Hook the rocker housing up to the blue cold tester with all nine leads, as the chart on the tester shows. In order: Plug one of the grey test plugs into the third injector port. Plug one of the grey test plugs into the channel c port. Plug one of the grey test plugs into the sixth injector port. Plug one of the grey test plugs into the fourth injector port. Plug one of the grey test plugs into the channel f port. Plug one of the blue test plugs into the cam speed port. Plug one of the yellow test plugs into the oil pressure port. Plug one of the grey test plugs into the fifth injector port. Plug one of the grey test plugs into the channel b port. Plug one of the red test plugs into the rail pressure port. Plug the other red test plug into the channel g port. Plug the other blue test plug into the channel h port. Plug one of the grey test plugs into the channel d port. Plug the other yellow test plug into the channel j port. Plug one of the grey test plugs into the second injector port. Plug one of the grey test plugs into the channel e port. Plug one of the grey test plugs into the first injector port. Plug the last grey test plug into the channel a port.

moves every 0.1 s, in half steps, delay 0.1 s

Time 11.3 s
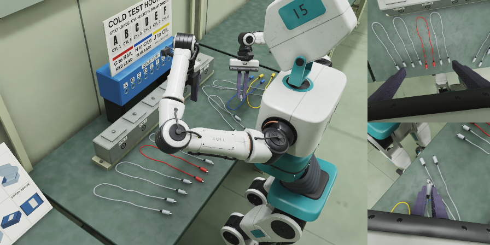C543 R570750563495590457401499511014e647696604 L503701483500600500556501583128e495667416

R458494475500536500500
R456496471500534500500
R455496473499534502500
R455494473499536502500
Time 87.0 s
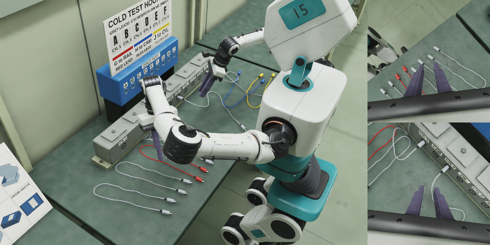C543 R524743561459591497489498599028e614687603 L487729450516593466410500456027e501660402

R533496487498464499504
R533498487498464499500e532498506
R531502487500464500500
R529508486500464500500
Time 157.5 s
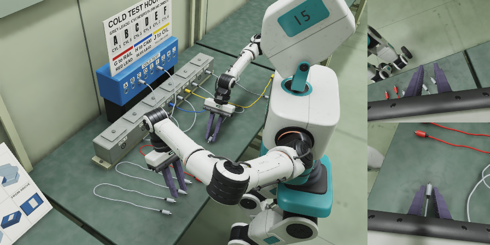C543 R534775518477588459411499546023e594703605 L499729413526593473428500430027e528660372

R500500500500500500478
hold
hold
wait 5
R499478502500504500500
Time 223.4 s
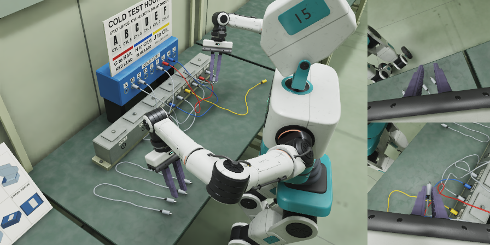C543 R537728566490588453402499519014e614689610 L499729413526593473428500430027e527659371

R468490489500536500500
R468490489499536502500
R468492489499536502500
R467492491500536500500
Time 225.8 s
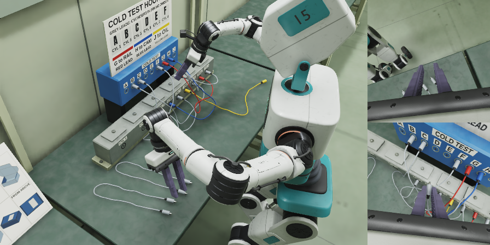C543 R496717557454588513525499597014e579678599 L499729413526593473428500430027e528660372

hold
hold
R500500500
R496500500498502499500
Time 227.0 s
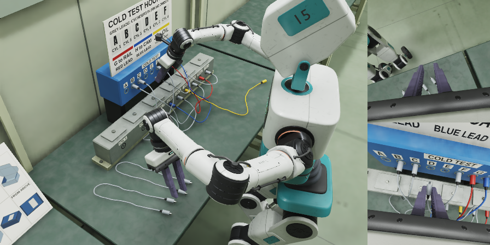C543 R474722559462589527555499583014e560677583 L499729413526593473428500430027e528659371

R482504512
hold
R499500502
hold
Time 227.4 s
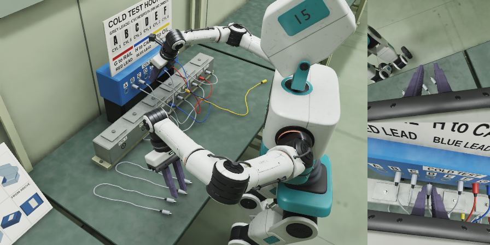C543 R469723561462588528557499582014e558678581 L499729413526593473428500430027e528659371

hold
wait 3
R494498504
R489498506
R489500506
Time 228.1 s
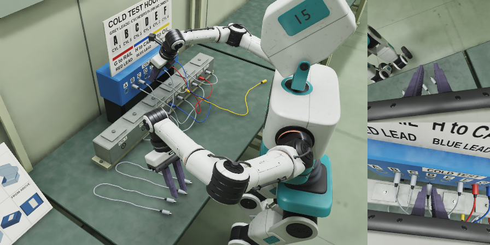C543 R468723562462588528557499582014e558678581 L499729413526593473428500430027e528659371

R492500503
R492500503
R494500504
R494502504
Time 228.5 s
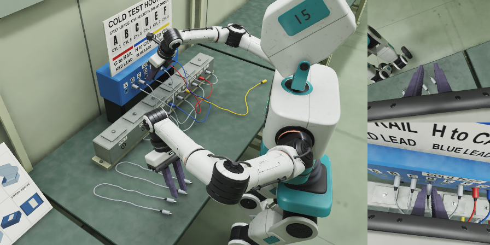C543 R466723563462588528557499582014e557678580 L499729413526593473428500430027e528659371

hold
R494500504
hold
hold
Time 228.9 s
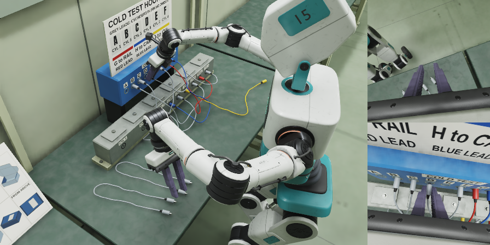C543 R465723563462588528557499582014e556678579 L499729413526593473428500430027e528659371

hold
R493500506
R490500509
R488500508
R487500510
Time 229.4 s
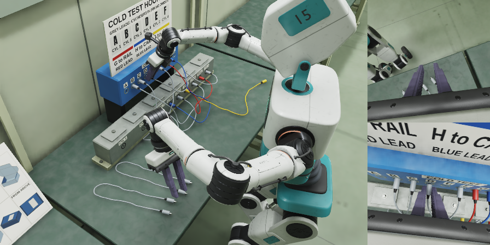C543 R465723564463589527557499582014e556678579 L500729413526593473428500430027e528659371

R485500509
R487500510e500494500
R491500507
hold
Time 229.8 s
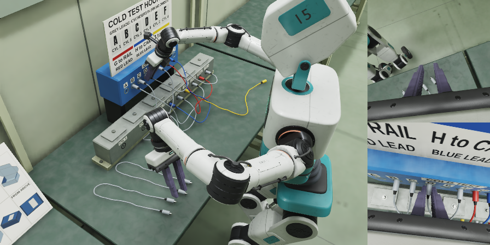C543 R464723564463589527557499582014e556678578 L500729413526593473428500430027e527659372

R496500505
R499500502
R503500499
R506500496
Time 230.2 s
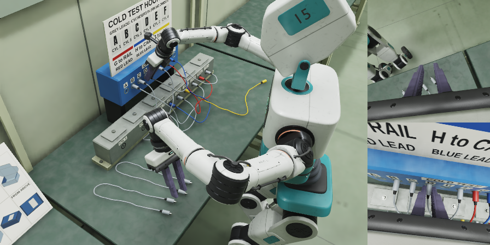C543 R464723564462588528557499582014e556678579 L499729413526593473428500430027e527659371

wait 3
R506500496499500497514
R506500496499500497513
hold
hold
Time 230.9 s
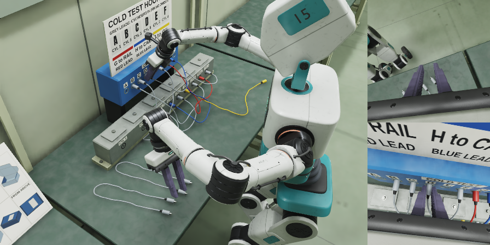C543 R464723564461588528557499582014e556678579 L499729413526593473428500430027e527659371

hold
hold
hold
hold
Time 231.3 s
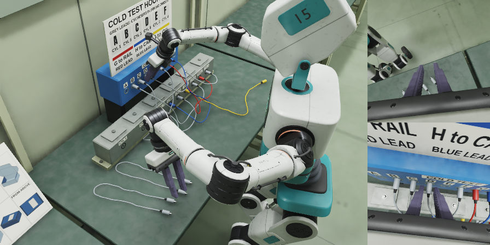C543 R465723564462588528557499582027e556678579 L499729413526593473428500430027e527659371

R509480493
R520458487
R538444485500502500500
R555446486500504500500
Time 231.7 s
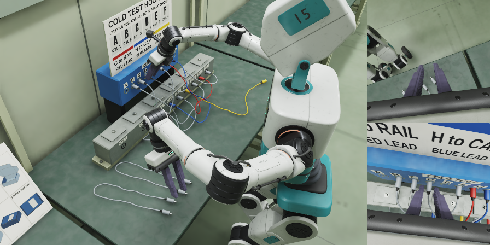C543 R467719562462588528557499582027e557676579 L499729413526593473428500430027e527659371

R571462490500508500500e530476527
R581480496499510497504
R587488503499512497500
R591490504499512497500
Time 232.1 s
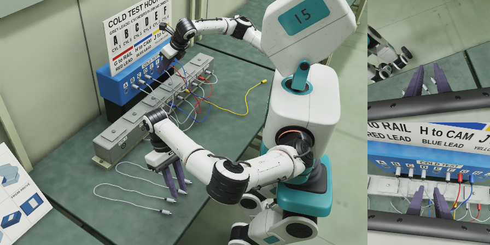C543 R482710560463588529561499579027e563672585 L499729413526593473428500430027e527659371

R591492504499512497500e547474532
R585492504499512497500e554454526
R568494504498510495497e541464516
R544498503498508495500e526478510
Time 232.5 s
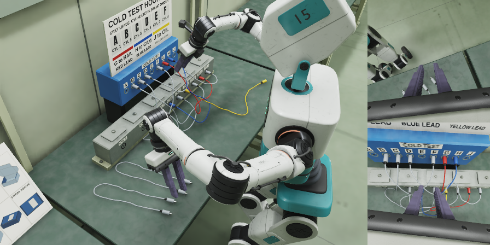C543 R501708561465588532568499574031e574666593 L499729413526593473428500430027e527659371

R521502502e513488505
R506502500498502499507
R500500500500500500500
R500500500
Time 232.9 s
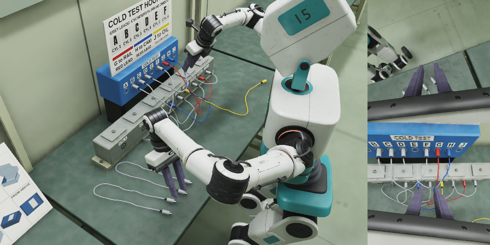C543 R507708561468589533570499571028e578664594 L499729413526593473428500430027e527659371

hold
hold
hold
B500500496
B500500485
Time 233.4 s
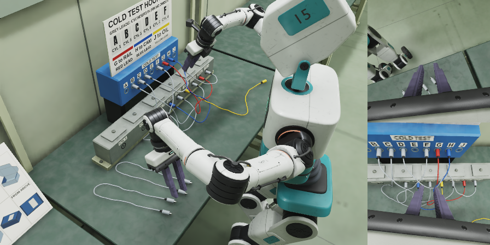C543 R507708562468589533570499571028e578664594 L499729413526593473428500431027e527659372

B500500469
R501500503 B500500454
L499500504 B500500442
R501500503 B500500435
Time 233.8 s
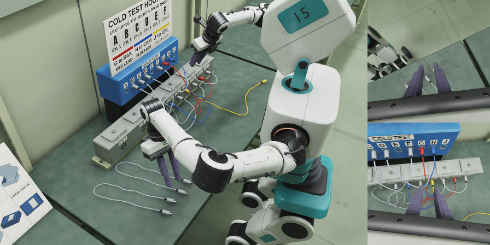C543 R518708572472589536577499563028e588664597 L494729425523593471421500439027e519659379

R502500501 B500500432
B500500433
B500500438
B500500448
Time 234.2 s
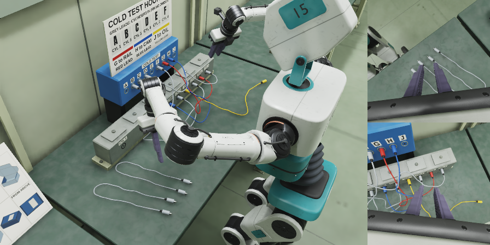C543 R544708591481589541590499544028e621664599 L486729454516593466409500458027e499659406

B500500460
R498500499 L501500498 B500500475
hold
R496500499 L499500497
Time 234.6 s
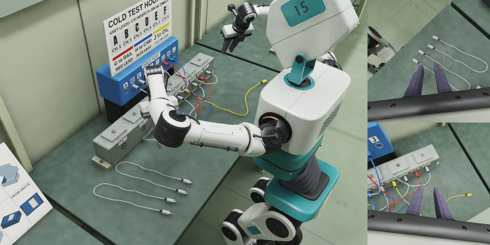C543 R554708597484589543593499536028e631664598 L486729465513593465406500466027e494659415

L499500497
hold
hold
hold
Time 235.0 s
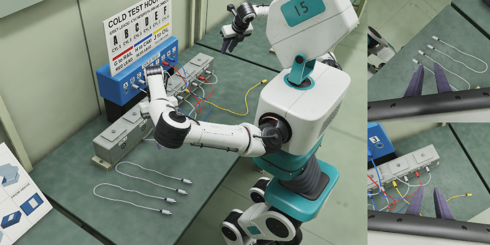C543 R553708596484589543593499537028e631664598 L485729464513593465406500466027e494659415

hold
R514510508500510500500
R529522518500520500500
R542534525500526500500e524508505
R549540528500532500505e531498504
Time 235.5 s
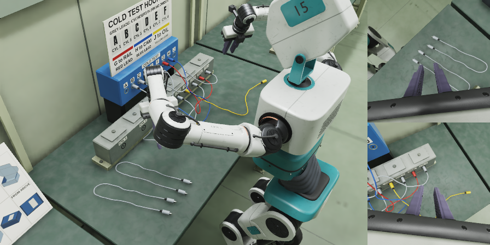C543 R557711599488589544596499527028e634665598 L485729464513593465406500466027e494659415

R554540531500536500500e531502504
R554540531500536500500
R554542533500534500500
R554542533500534500505
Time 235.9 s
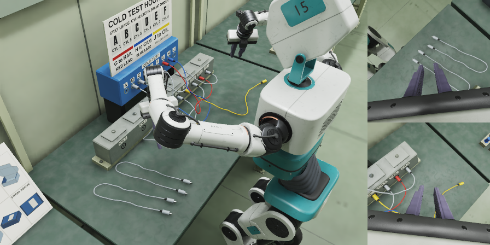C543 R569720606500589546600499501033e641668600 L485729464513593465406500466027e494659415

R554540531498536499497
R554538533501536498500
R554538533501534498500
R552538532500534500500
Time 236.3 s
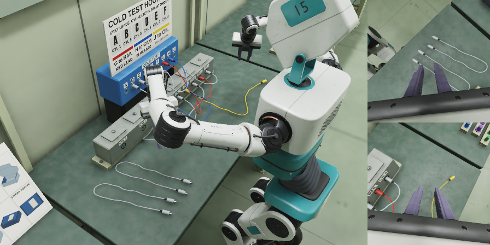C543 R580728612511589544597499477030e645672601 L485729464513593465406500466027e494659415

R553540530500536500500e526514500
R552542527500536500500
R549544524500534500500
R545548522500534500505
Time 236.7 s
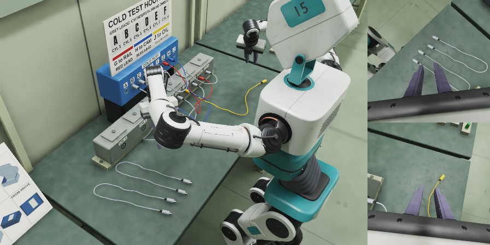C543 R593738619524589539586499449030e652677601 L485729464513593465406500466027e494660415

R543554522500536500500
R543558517500536500500
R542560515500534500500
R539558516500532500497
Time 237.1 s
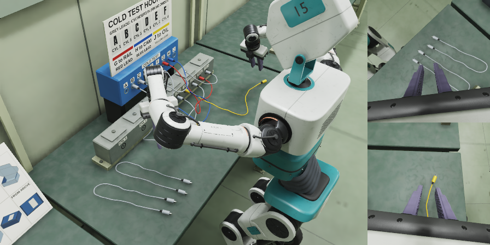C543 R601749623533589532571499430035e654681601 L485729464513593465406500466027e494660415

R530546512500526500500
R517528507500516500500e500502500
R507512503502508501507
hold
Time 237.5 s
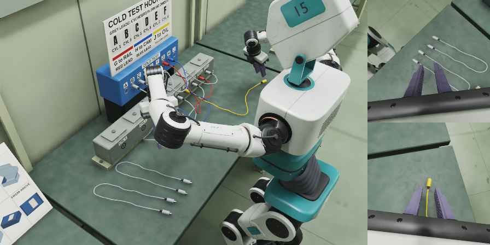C543 R608759625539589524556498417032e656684601 L485729464513593465406500466027e494660415

R500500500500500500500
hold
hold
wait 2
R503514503500500500490
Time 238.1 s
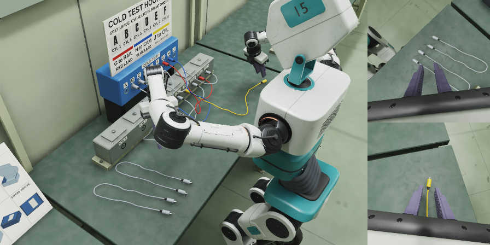C543 R608759625539589524555499417032e656684601 L485729464513593465406500466027e494660415

R509528506
R516538509500502500500
R518544509
R520548510500502500500
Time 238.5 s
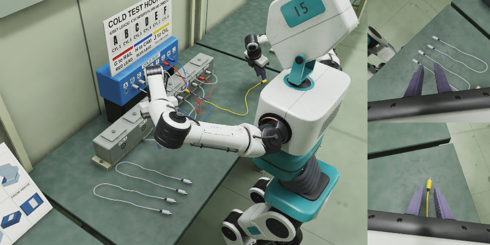C543 R610766627539589524554499416022e656686601 L485729464513593465406500466027e494660415

R520544510500502500500
R514534508
R510522506
R505510504
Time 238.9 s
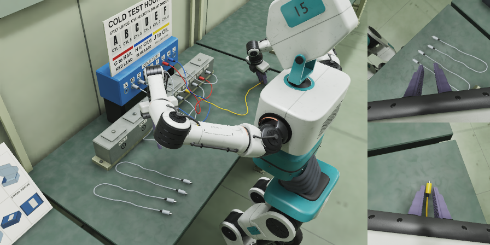C543 R614775629539589524554499416022e658689601 L485729464513593465406500466027e494660415

hold
hold
R498500499500500500478
hold
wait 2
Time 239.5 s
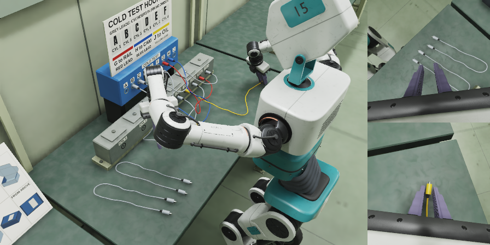C543 R614775629539589524554499416016e658689601 L485729464513593465406500466027e494660415

hold
hold
R499478497500498500500
R493452495500494500500
R487430495500490500500e505474498
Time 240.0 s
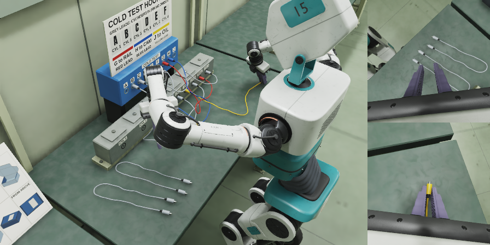C543 R614773629539589524554499416014e658689601 L485729464513593465406500466027e494660415

R483420493501484498500
R471424486501476498500
R461434480501470498500
R453444477501468498500
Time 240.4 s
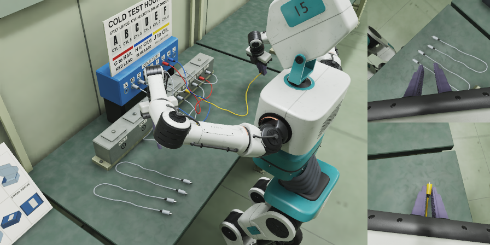C543 R609755626535589531567499426014e659683600 L485729464513593465406500466027e494659415

R451452476498466499500
R451456478498464499500
R451456478500464500500
R450456475500466500500
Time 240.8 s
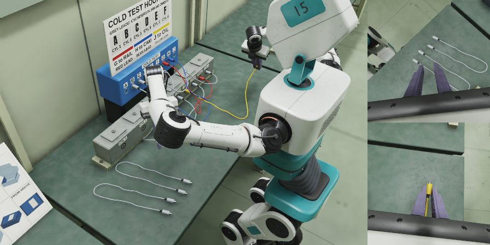C543 R599746622527589537582499443014e656680601 L485729464513593465406500466027e494659415

R450456475500466500500e478474500
R450456475500464500500
R450456475500464500500
R447456476500466500500
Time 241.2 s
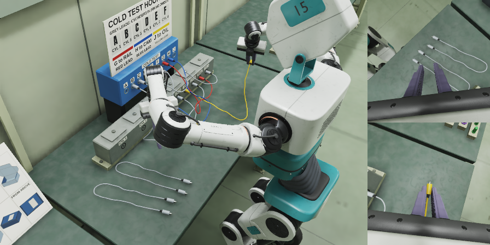C543 R588736617516588544595499468014e651675601 L485729464513593465406500466027e494659415

R444458478500466500500
R439464480500464500500
R437472481499464502500
R434478482499466502500e469482496
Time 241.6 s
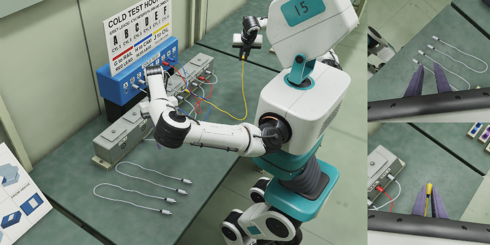C543 R575727612504588547600498494014e645671601 L485729464513593465406500466027e494659415

R431482483500466500500e467482495
R430484482500464500500
R430482482499464502500
R430482482499464502500
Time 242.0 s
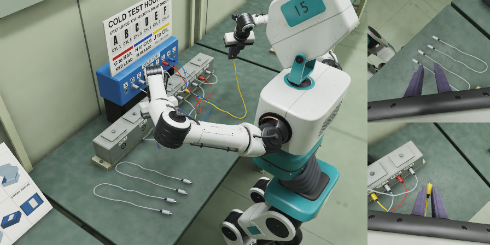C543 R560722608492589546598498521014e638668600 L485729464513593465406500466027e494659415

R430484480500464500500
R428486482502464501500
R425486483501464503500
R427484483499466502500e465492490
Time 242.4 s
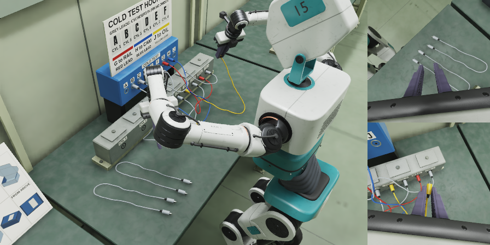C543 R544719604480589541588498547014e629667598 L485729464513593465406500466027e494659415

R428486482500466500500
R422490484500464500500
R419498493499466502500
R415512502501472503500
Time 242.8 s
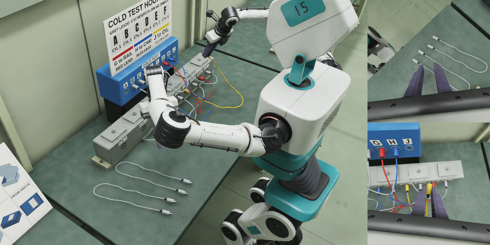C543 R527716600470589534572498569014e620666596 L485729464513593465406500466027e494659415

R413522512501478503500
R416526522501484503500
R422526527501488503500e441516474
R440520525e452510474
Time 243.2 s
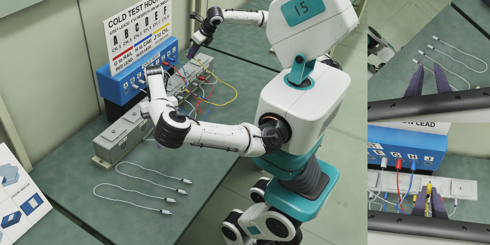C543 R509720602464589528559499581014e607670592 L485729464513593465406500466027e494659415

R463510522e468508483
R484504513
R496500505500500500500
hold
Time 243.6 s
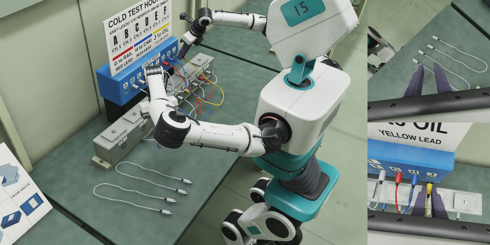C543 R499723607462589527557499582014e600672588 L485729464513593465406500466027e494659415

R500500500500500500500
hold
hold
hold
hold
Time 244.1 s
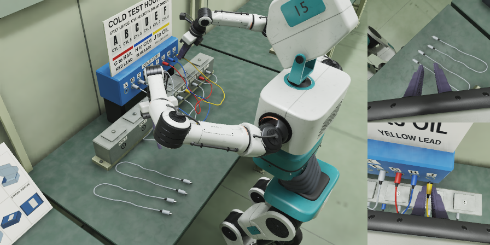C543 R499723607462589527557499582014e599672588 L485729464513593465406500466027e494659415

R497502501
R492504503
R491504505
R491500505
R492498503
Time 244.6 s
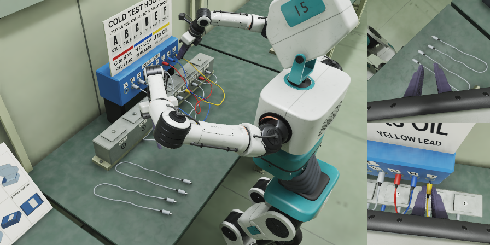C543 R498723608462589527557499582014e598673587 L485729464513593465406500466027e494659415

R494500504
R495500502
R495500502
R494500504
